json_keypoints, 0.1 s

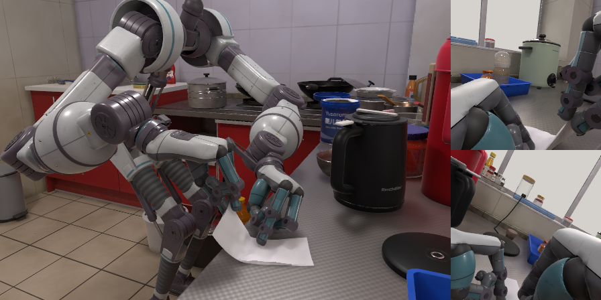R 583 -619 881, 42 8 -90, 91 -4 42, 0, tips 21 46 155, 25 65 155, 9 55 93. L 636 -589 813, -3 -74 -67, -85 36 -37, 0, tips 29 -55 100, 26 -61 154, 8 -54 93. Camera 835 -1131 1141, -43 86 -27, 89 45 -2
{"right": {"points": [531.7, -629.1, 989.2, 573.5, -618.7, 876.8, 591.7, -619.5, 885.2], "thumb": [21.3, 46.3, 154.5], "index": [25.2, 65.3, 155.2], "middle": [8.6, 54.8, 93.0]}, "left": {"points": [639.3, -500.5, 893.1, 627.5, -585.8, 808.9, 644.6, -593.1, 816.3], "thumb": [29.5, -54.7, 99.7], "index": [25.7, -60.5, 153.9], "middle": [8.4, -54.0, 93.4]}}

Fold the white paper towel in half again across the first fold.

{"right": {"points": [566.7, -622.8, 1004.7, 587.9, -616.4, 886.3, 607.3, -617.0, 891.5], "thumb": [22.3, 59.4, 150.5], "index": [27.1, 53.4, 151.3], "middle": [8.6, 53.8, 89.1]}, "left": {"points": [639.5, -500.3, 893.1, 627.7, -585.6, 808.9, 644.8, -592.9, 816.3], "thumb": [29.4, -54.9, 99.6], "index": [25.9, -59.2, 154.1], "middle": [8.4, -54.0, 93.3]}}
